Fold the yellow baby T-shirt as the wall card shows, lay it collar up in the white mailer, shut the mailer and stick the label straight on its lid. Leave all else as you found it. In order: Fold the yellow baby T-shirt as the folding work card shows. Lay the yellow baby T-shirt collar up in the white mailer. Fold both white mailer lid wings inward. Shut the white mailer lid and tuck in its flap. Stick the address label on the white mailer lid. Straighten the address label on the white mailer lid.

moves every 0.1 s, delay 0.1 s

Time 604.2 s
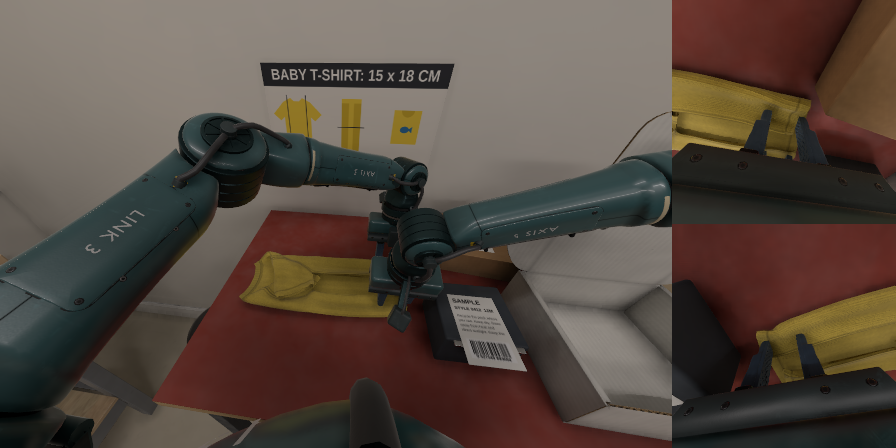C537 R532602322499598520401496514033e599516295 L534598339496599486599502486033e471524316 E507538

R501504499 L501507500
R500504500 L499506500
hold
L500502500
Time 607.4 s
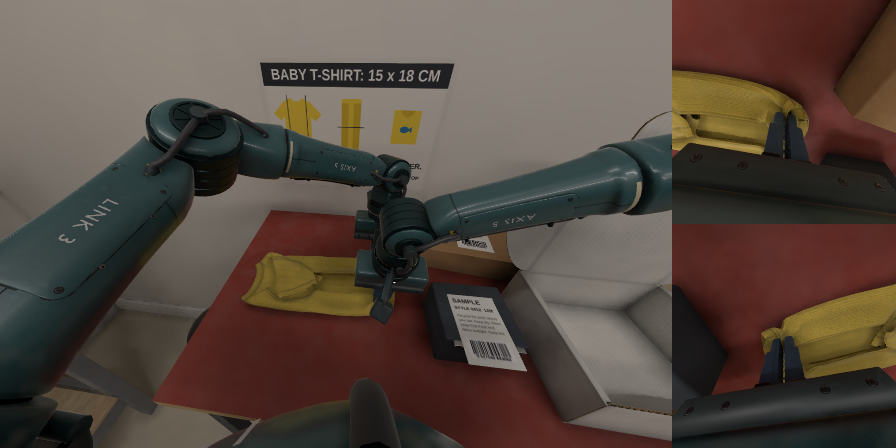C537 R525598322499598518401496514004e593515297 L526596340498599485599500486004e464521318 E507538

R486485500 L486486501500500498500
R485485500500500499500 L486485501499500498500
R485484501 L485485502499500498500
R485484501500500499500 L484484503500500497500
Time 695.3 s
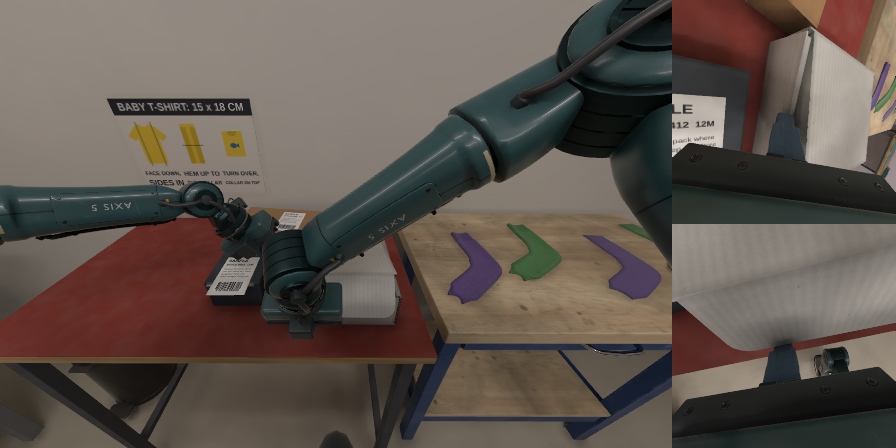C531 R491593317501595530600499498000e553496300 L475584351555581521583445495000e392524290 E500532

R499489511
R500490510
R499492509
R499493509
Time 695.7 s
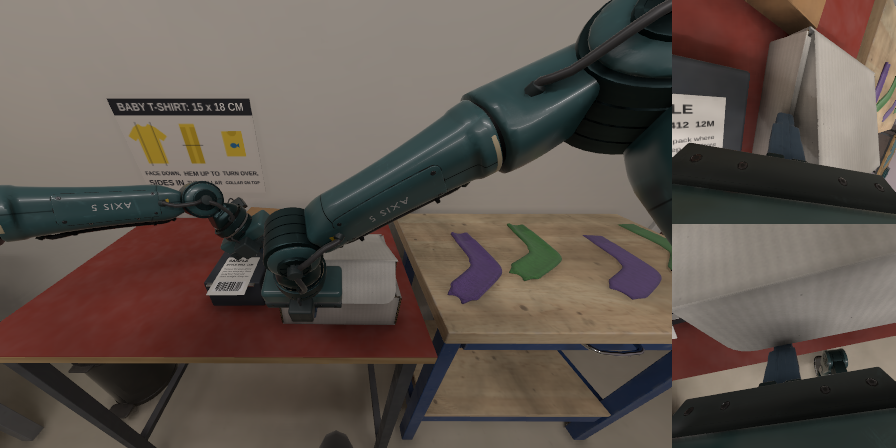C531 R491589321501595530600499498000e555496300 L475584351555581521583445495000e392524290 E500532

R499493508
R500494507
R500496505
hold
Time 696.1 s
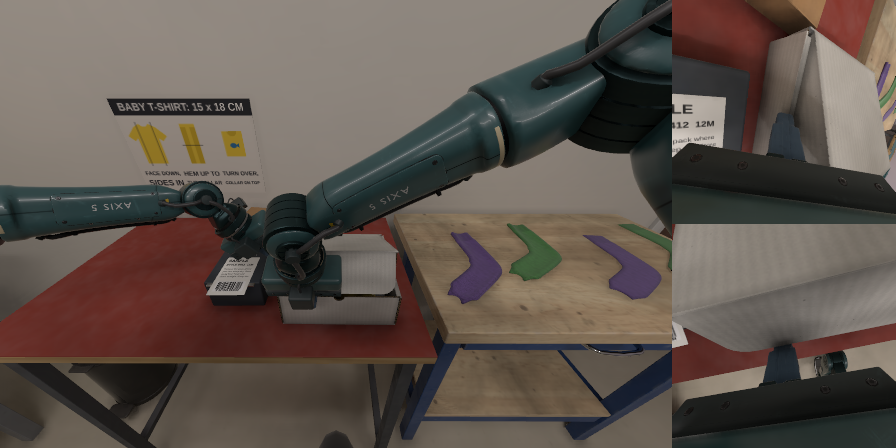C531 R491586323501595530600500498000e556495300 L475584351555581521583445495000e392524290 E500532

hold
hold
R499498498501500500500
R499496494502500500500
R499494491503500500500
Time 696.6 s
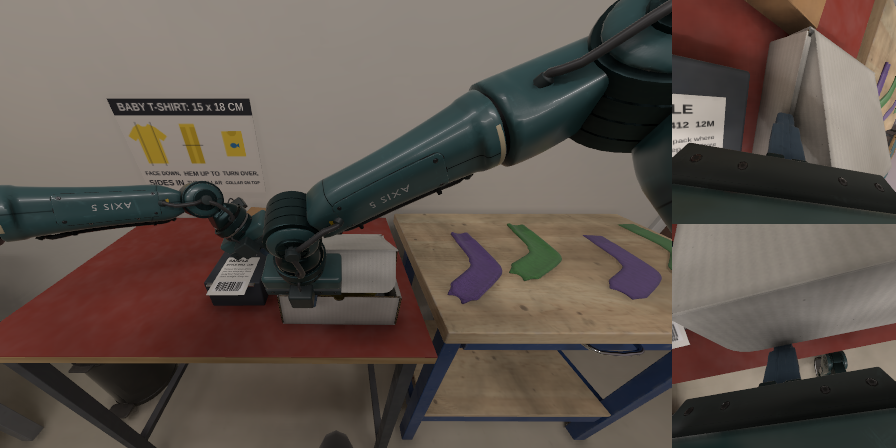C531 R491585323501595531600499498000e556495299 L475584351555581521583445495000e392524290 E500532

R499492490503500500500
R499490489504500500500
R499489489504500500500
R500490490504500500500
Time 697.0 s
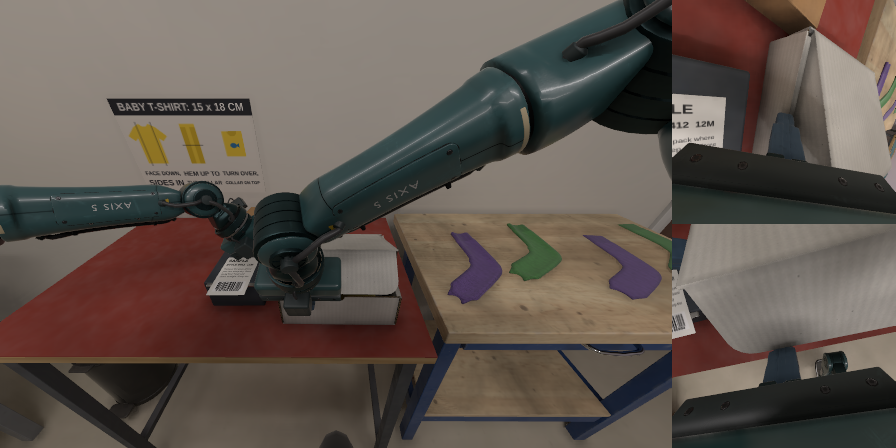C531 R491582319501593536600500498000e556491296 L475584351555581521583445495000e392524290 E500532

R501490491504500500500
R501490494503500500500
R501492495502500500500
R500495498
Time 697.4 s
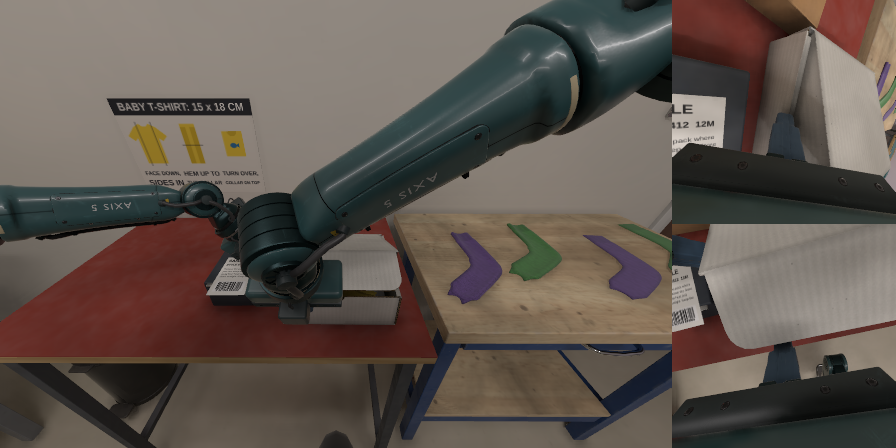C531 R491577315501591541600500498000e556486292 L475584351555581521583445495000e392524290 E500532

hold
hold
hold
R500495498499500500500
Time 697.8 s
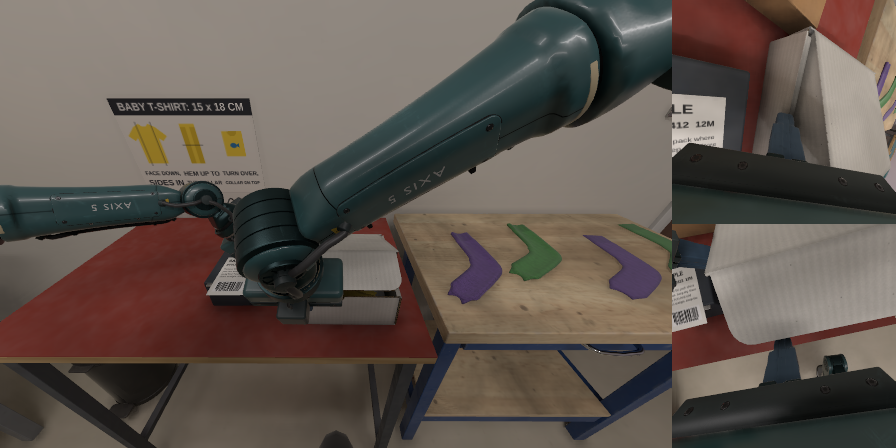C531 R491576314501591542600500498000e556486291 L475584351555581521583445495000e392524290 E500532

R500489495498500500500
R500485494497500500500
R500482495497500500500
R499483501497500500500e506496496
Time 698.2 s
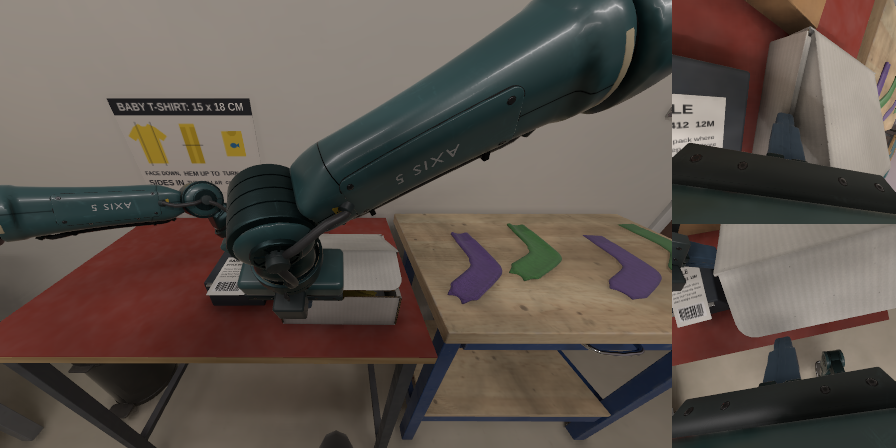C531 R491571312501592540600500498000e558485290 L475584351555581521583445495000e392524290 E500532

R499486508497500500500
R500492514497500500500
R500497517496500500500
R500505513
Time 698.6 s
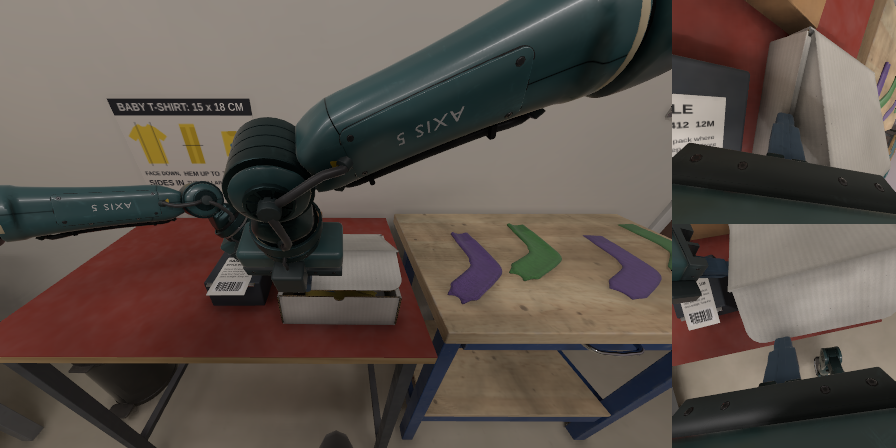C531 R491565316501594535600500498000e561485290 L475584351555581521583445495000e392525290 E500532

R501512508
R500513505
R499511504
R499512506
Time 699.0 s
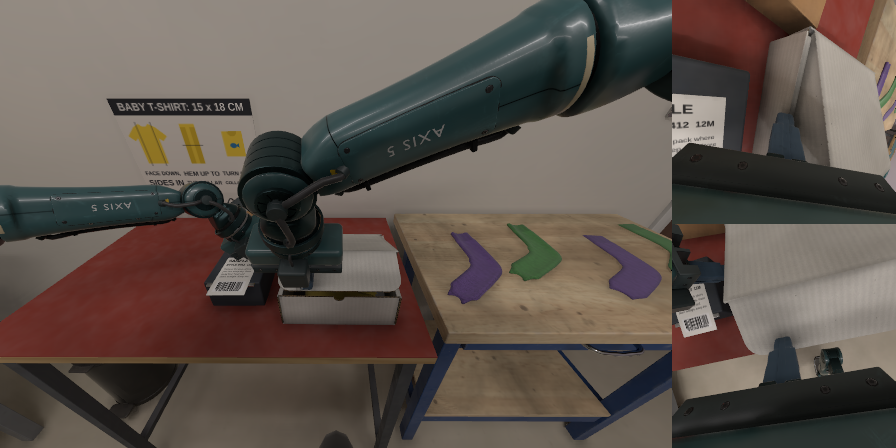C531 R491569319501594534600500498000e561487293 L475584351555581521583445495000e392525290 E500532

R500512508
R500512509
R501512510
R501510510
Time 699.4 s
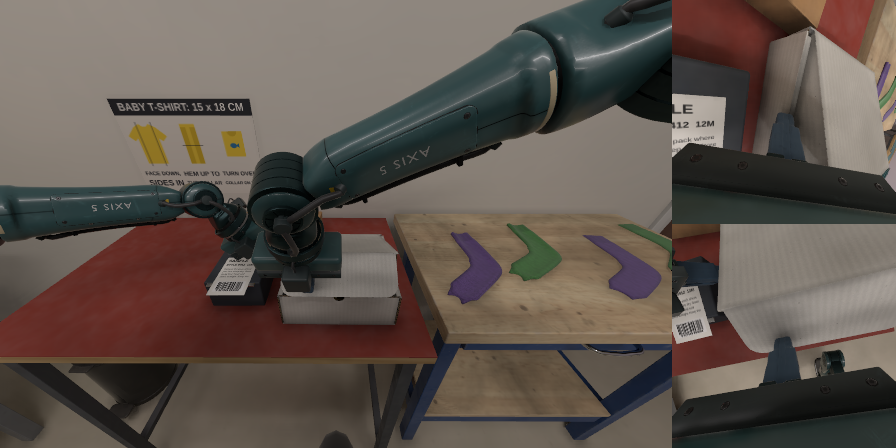C531 R491574322501594534600500498000e559490295 L475584351555581521583445495000e392525290 E500532

R500509510
R500507511
R500506511
R500504512
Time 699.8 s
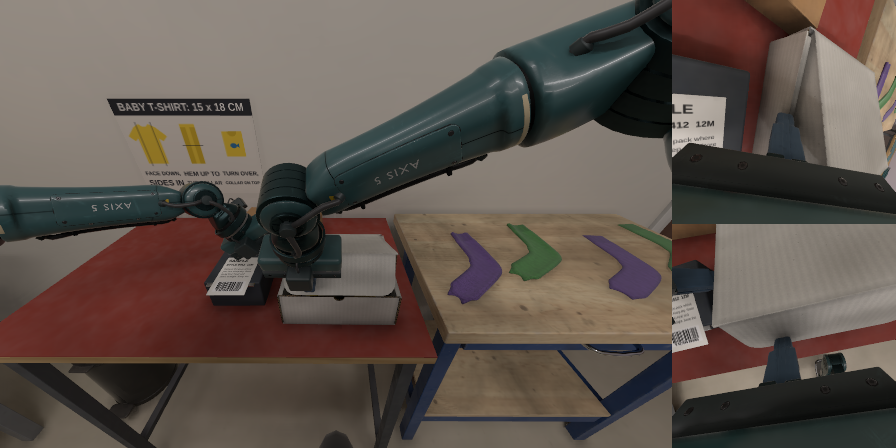C531 R491578326501594533600500498000e559492297 L475584351555581521583445495000e392525290 E500532

R500503511
R501502510
R500502508
hold
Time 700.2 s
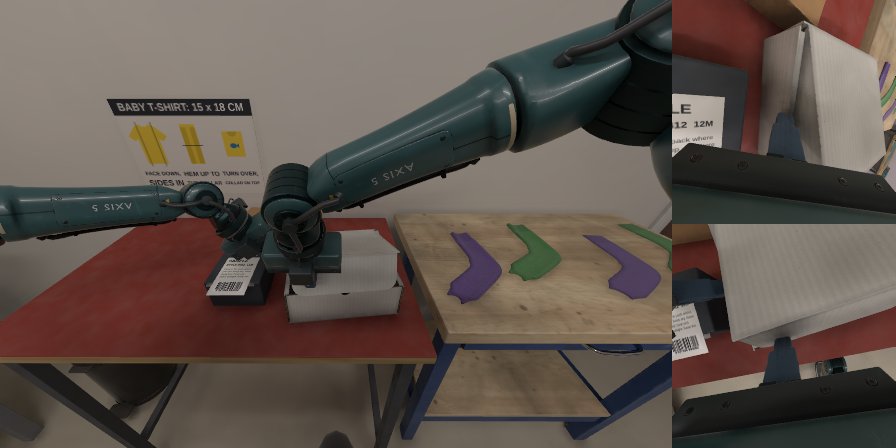C531 R491579329501594533600500498000e558494299 L475584351555581521583445495000e392525290 E500532

hold
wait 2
R499500504
R499497504
R499494505
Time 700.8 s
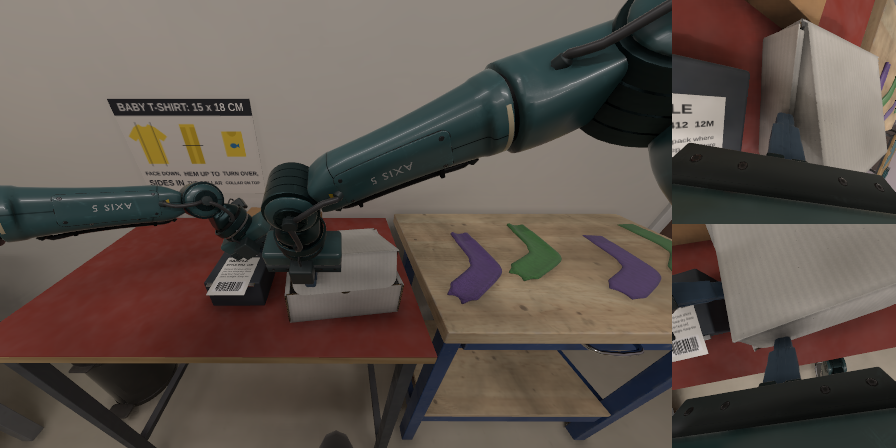C531 R491578329501594533600500498000e558494299 L475584351555581521583445495000e392525290 E500532

R499492506
R499492505
R499493504
hold
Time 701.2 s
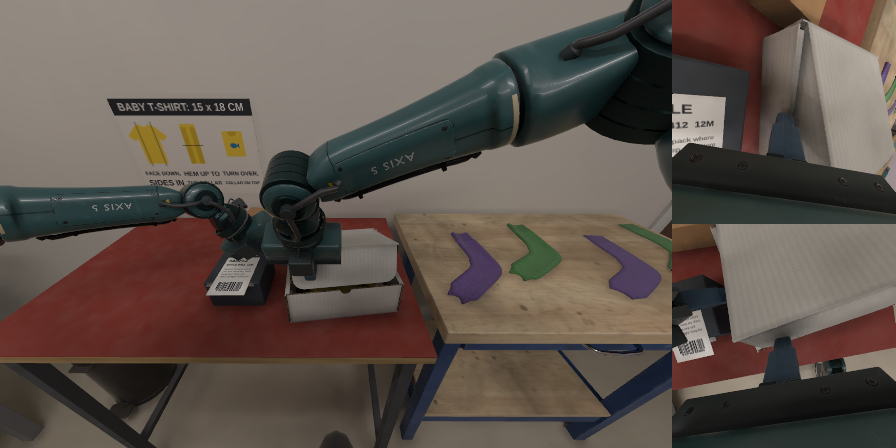C531 R491575330501594533600500498000e559494298 L475584351555581521583445495000e392525290 E500532

R499499503
hold
hold
R499500504
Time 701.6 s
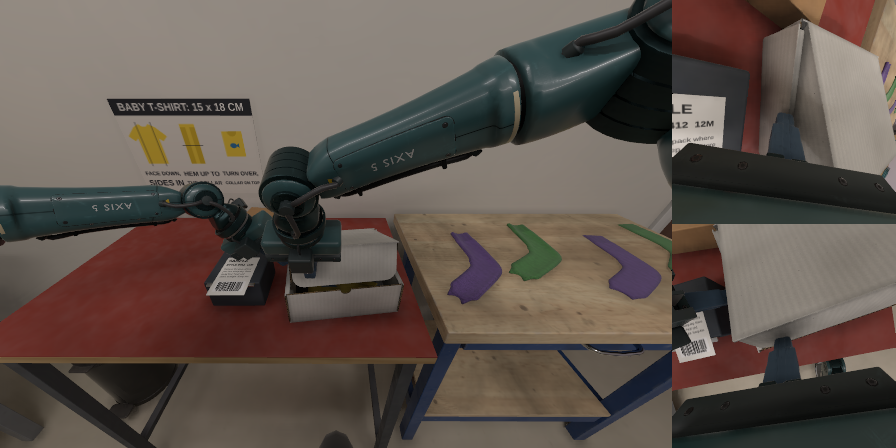C531 R491575331501594533600500498000e559493298 L475584351555581521583445495000e392525290 E500532

R499501506
R499502507
R499502507
R499503505
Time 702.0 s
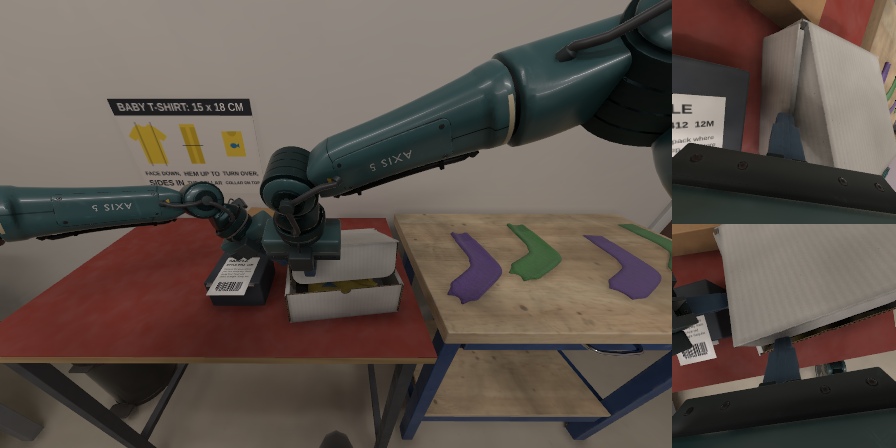C531 R490575332501594533600500498000e559494299 L475584351555581521583445495000e392525290 E500532

R499504503
hold
R500502501
hold
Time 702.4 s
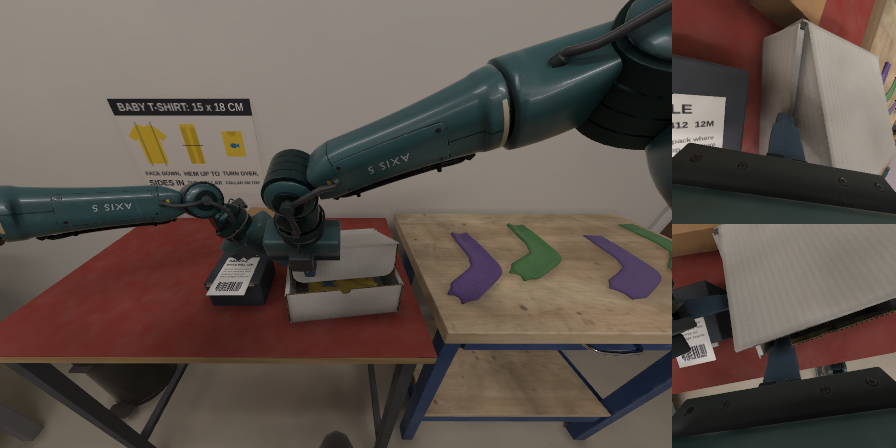C531 R490576333501594533600500498000e559495299 L475584351555581521583445495000e392525290 E500532

hold
R500503501
R500506500
R500510499
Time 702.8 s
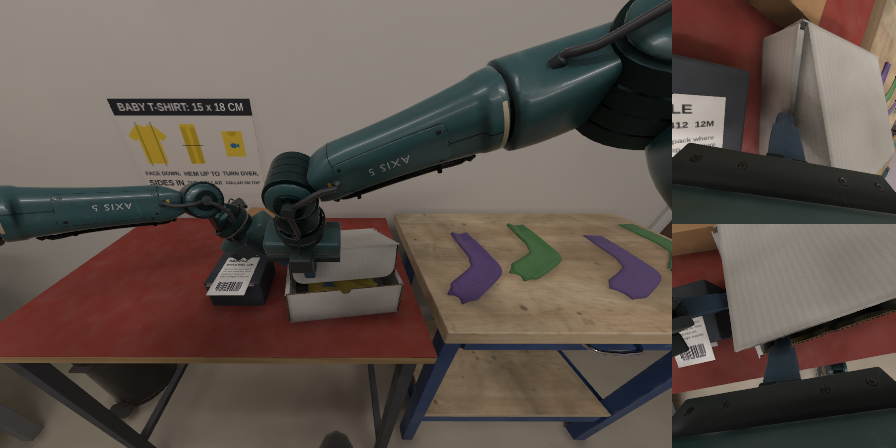C531 R490577333501594533600500498000e559495299 L475584351555581521583445495000e392525290 E500532

R500512499
R501512498
R501512498
R501512498
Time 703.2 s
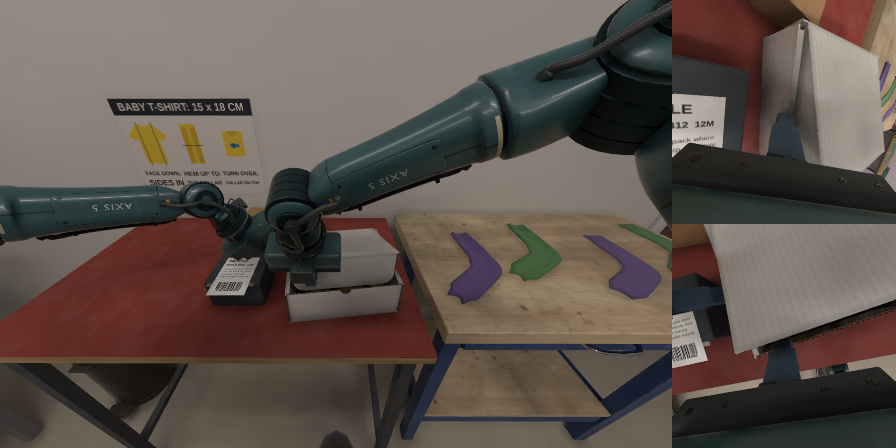C531 R491581331501594534600500498000e558496300 L475584351555581521583445495000e392525290 E500532

R501511499
R500507501
hold
hold
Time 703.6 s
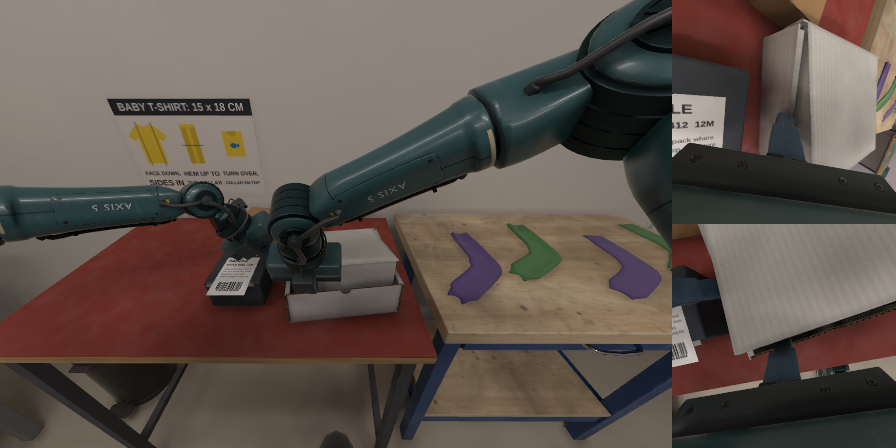C531 R491585331501594533600500498000e557497301 L475584351555581521583445495000e392525290 E500532

hold
R501499498
R502496494
R505486494e506488492
R509476497500500500500
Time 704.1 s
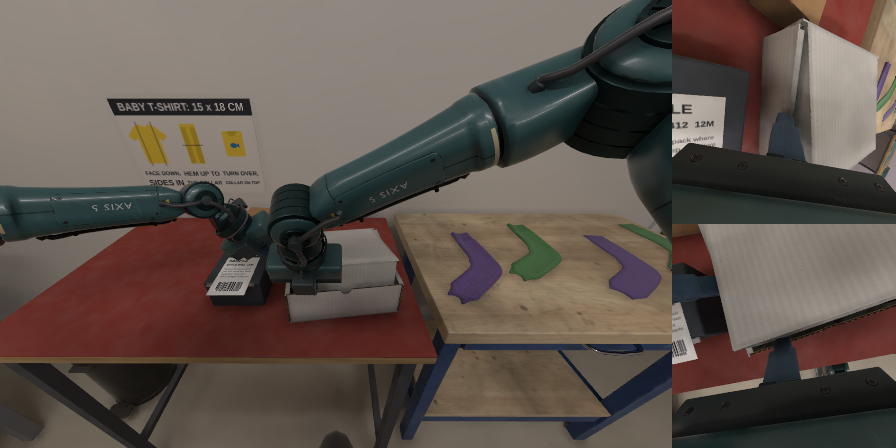C531 R491584329501594533600500498000e558496300 L475584351555581521583445495000e392525290 E500532

R514471502498497500500
R517470511496493500500
R517480528495492499500
R516494540496492499500
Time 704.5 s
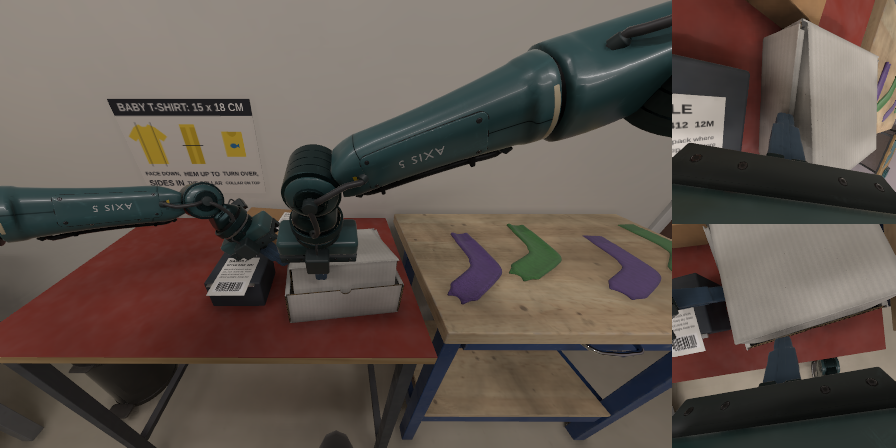C531 R497573330499595531600500503000e567493297 L475584351555581521583445495000e392525290 E500532

R512507530497495500500
R508514512499498500500
R504517500
R503518497
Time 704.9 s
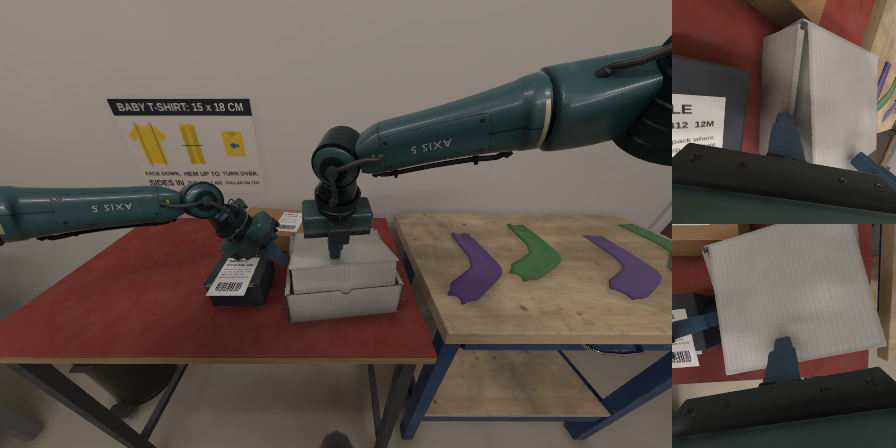C531 R502574342497596526599500511000e572499301 L475584351555581521583445495000e392525290 E500532

R503519497
R502518498
R501516498
R500514498
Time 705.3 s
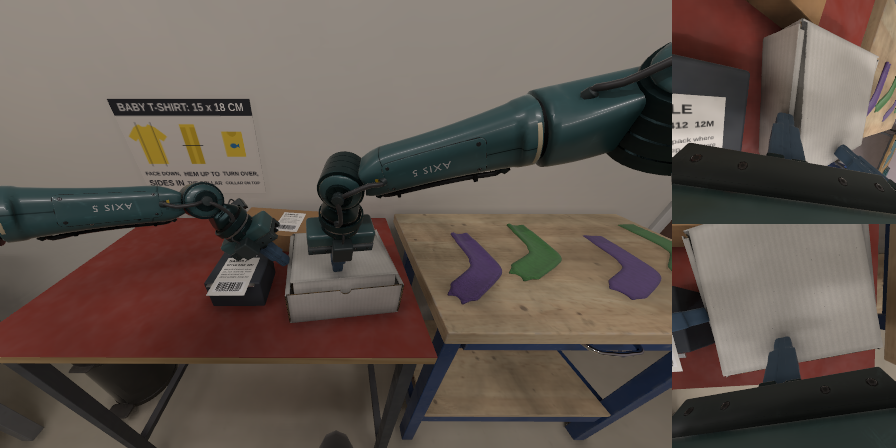C531 R503580341497596527599500511000e572501302 L475584351555581521583445495000e392525290 E500532

R500511499
R499508500
hold
R500502500
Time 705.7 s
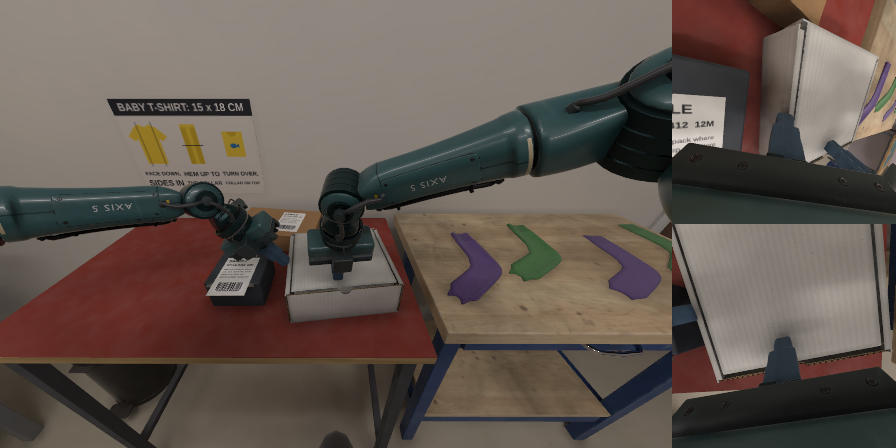C531 R503586340497596527599500511000e571503303 L475584351555581521583445495000e392525290 E500532

hold
hold
R500493505502500500500
R500485511504500500500
R499486517505500501500e498494496
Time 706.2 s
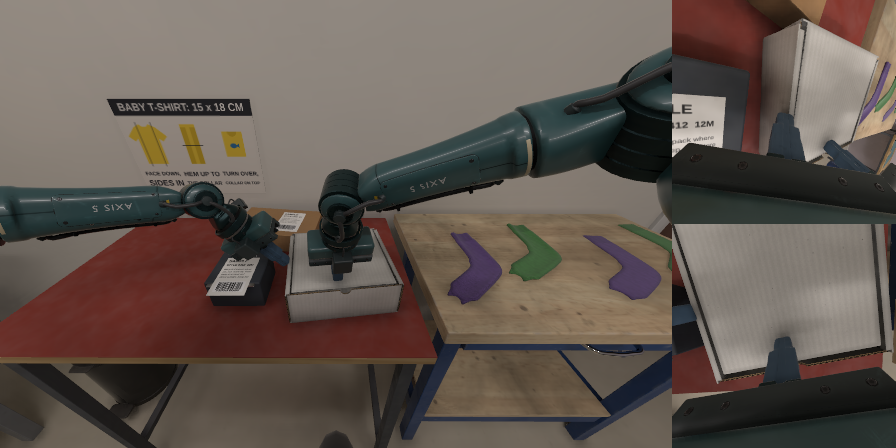C531 R503585340497596528599500511000e571502303 L475584351555581521583445495000e392525290 E500532

R497492522505500501500
R495495530505500501500
R494497536506500501500
R494500539507500501500
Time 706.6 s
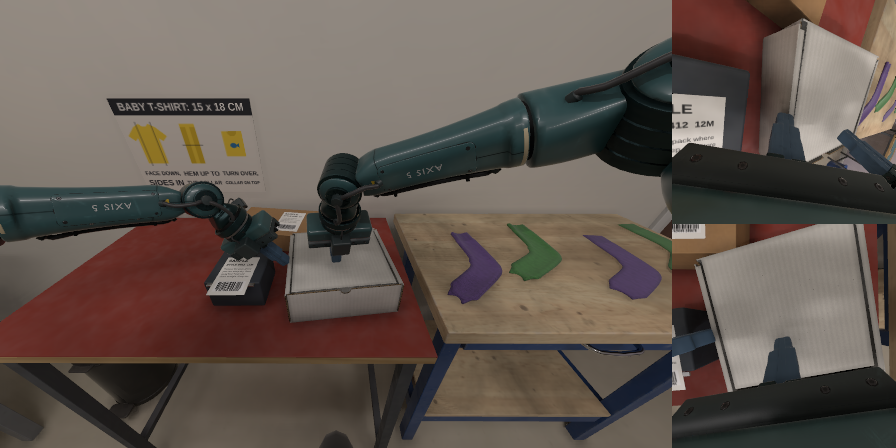C531 R502580350496594535599500511000e570501303 L475584351555581521583445495000e392525290 E500532

R494502541508500501500
R493502543508500501500
R492501544507500501500
R492501542507500501500
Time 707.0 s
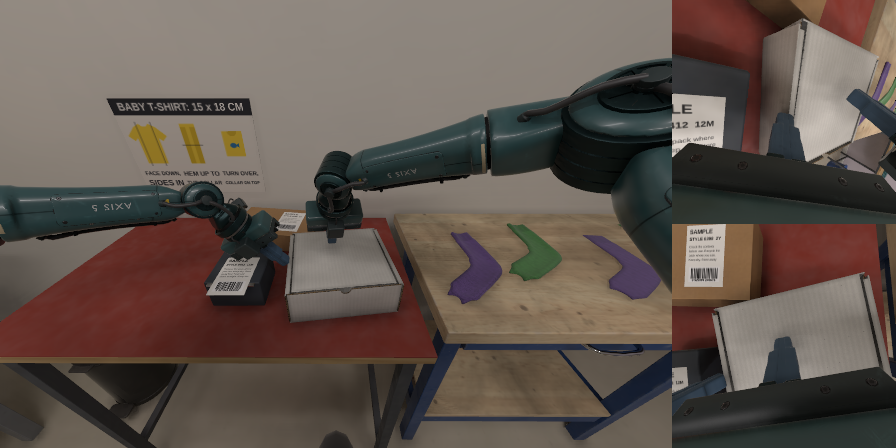C531 R499580368495589545599500511000e564507307 L475584351555581521583445495000e392525290 E500532

R493501537507500501500
R494504530505500500500
R495509523504500500500
R496515516
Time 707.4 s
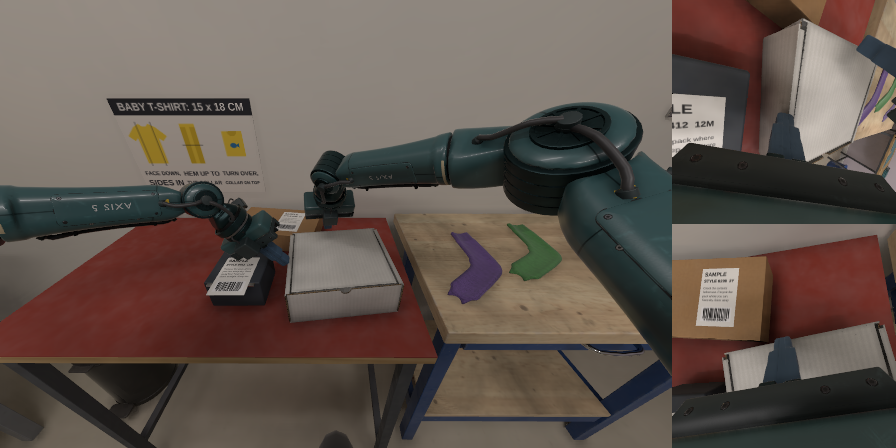C531 R496581384494585552599500510000e557515310 L475584351555581521583445495000e392525290 E500532

R498518511502500500500
R500512503
R500503496
R502500493e504492498
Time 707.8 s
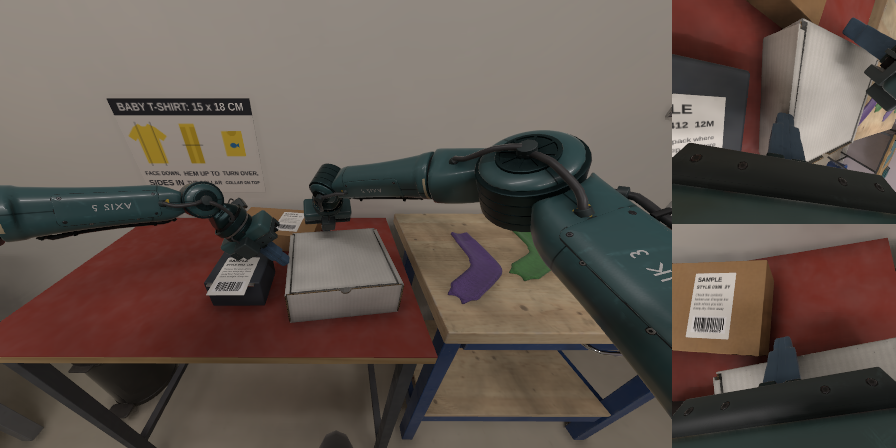C531 R495587389494583555599500510000e554520311 L475584351555581521583445495000e392525290 E500532

R503501493e505491497
R504502492
R506502491
R508502492499500500500
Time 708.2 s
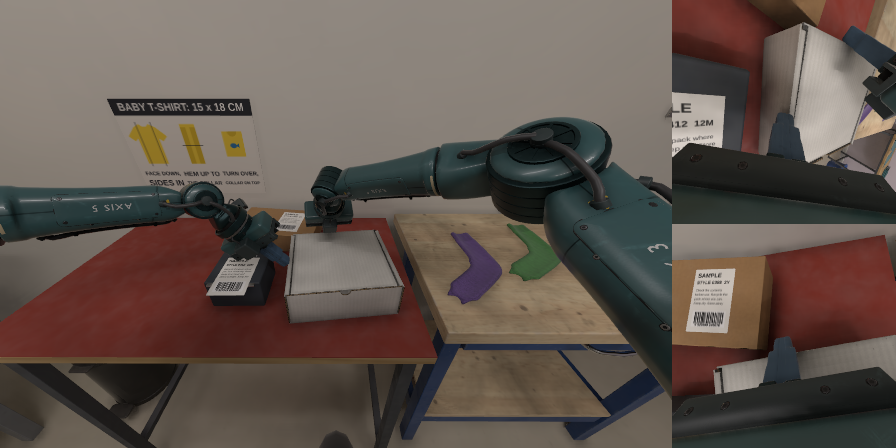C531 R496587386494583556599500511000e556517311 L475584351555581521583445495000e392525290 E500532

R507502493
hold
hold
R501503499
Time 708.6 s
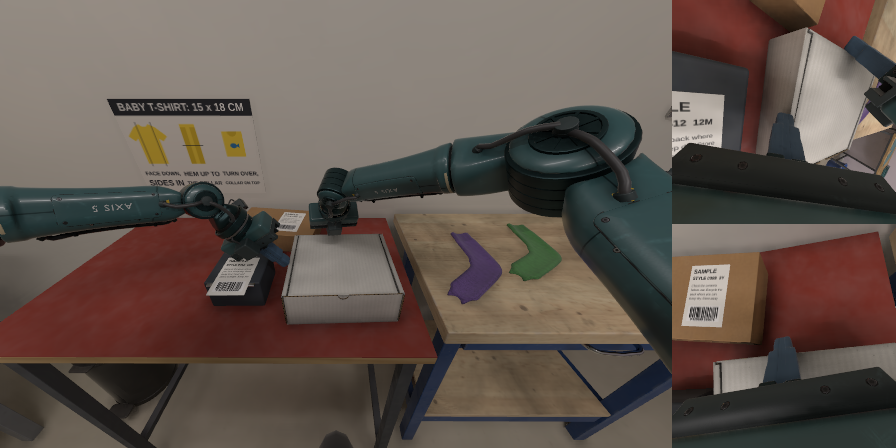C531 R499587384494583556599501511000e559514310 L475584351555581520583444495000e392525290 E500532

hold
L498507500
R500501502 L498503499
R501497504 L497499499
R502487504 L495494498
R506478502 L494488498
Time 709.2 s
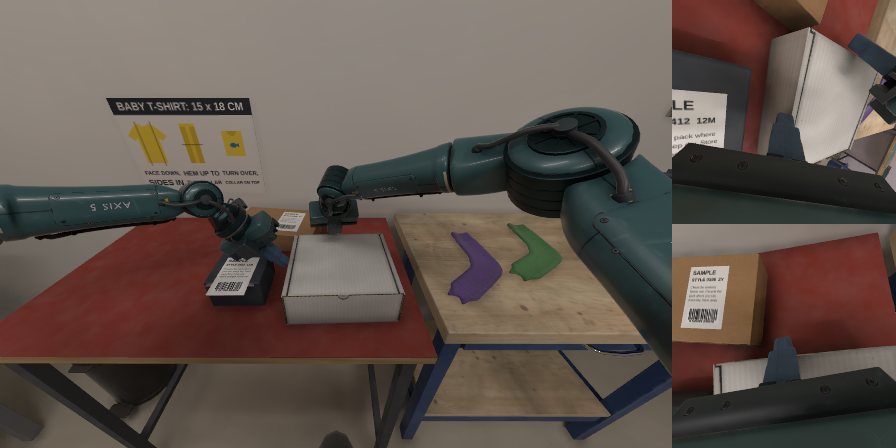C531 R499586385494583555599500511000e559515310 L475583350554582520584445496000e392524289 E500532

R511474502500501500500 L493486497
R517475503499503500500 L492486497
R523476505498504500500 L492486496
R528479506498505500500 L493487496
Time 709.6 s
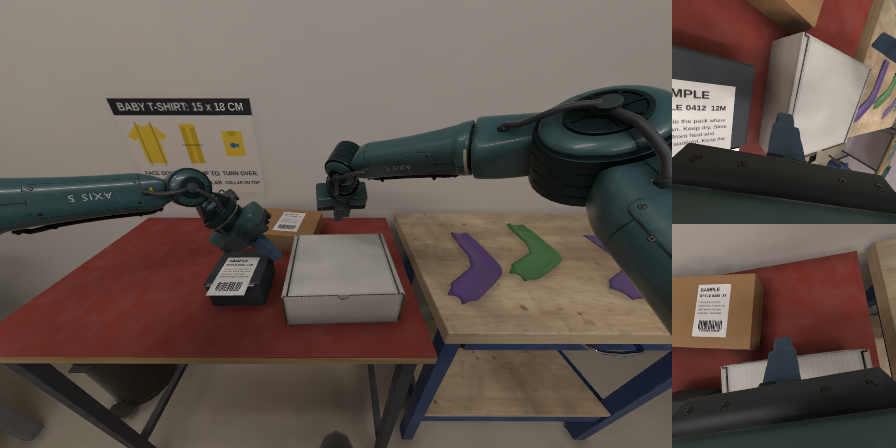C531 R504576386495584555600500509000e563510308 L472578349554582520584446496000e390523287 E500532

R530482505498505500500 L494490496
R527486503499504500500 L496493496
R516492502 L498496498
hold
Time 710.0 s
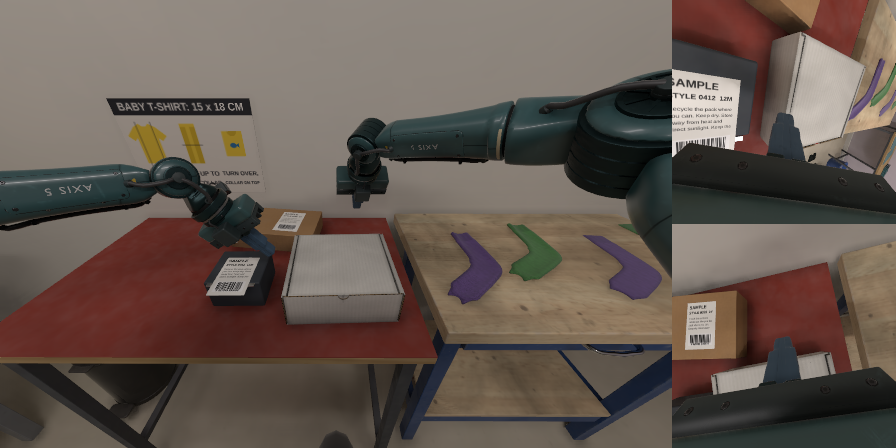C531 R517567388499585553600501501000e570508306 L469573347554582520584446496000e388522284 E500532

R500500500 L499500500
hold
L500500500 B499500500
B490500500
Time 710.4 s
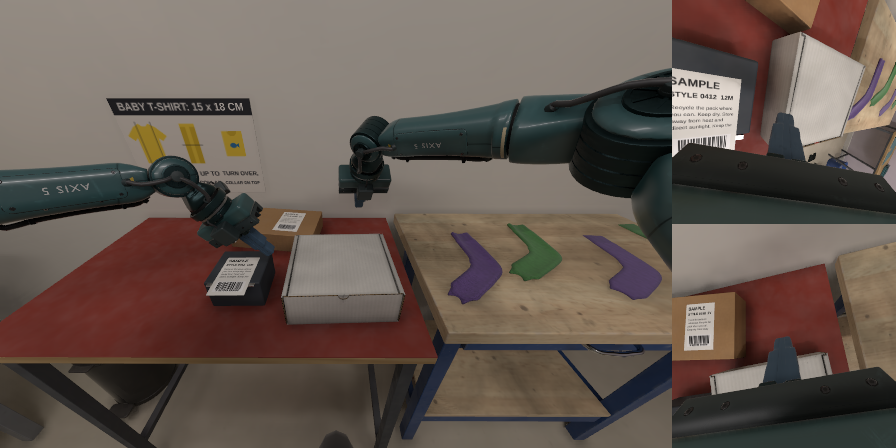C531 R517567388499585553600501501000e571507306 L469573347554582520584446496000e388522284 E500532

B475500500
R500498498500500500500 B461500500
B454500500
B456500500
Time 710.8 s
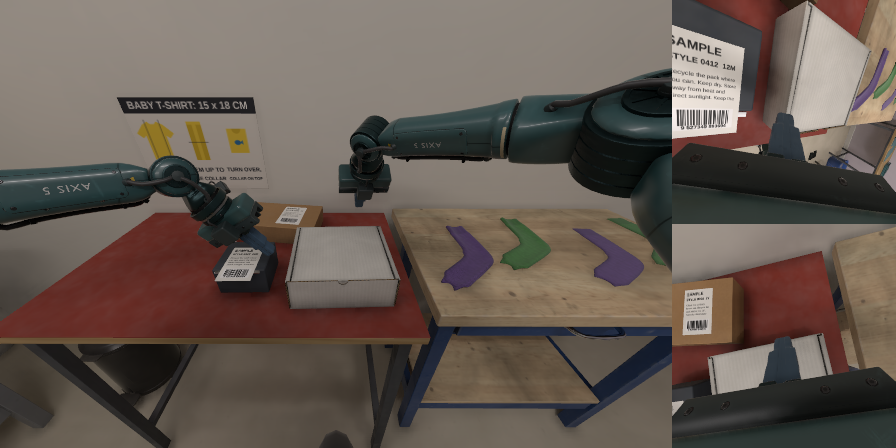C531 R517567388499585553600501501000e571507309 L469573347554582520584446496000e388522286 E500532

B467500500
B483500500
hold
R500503502
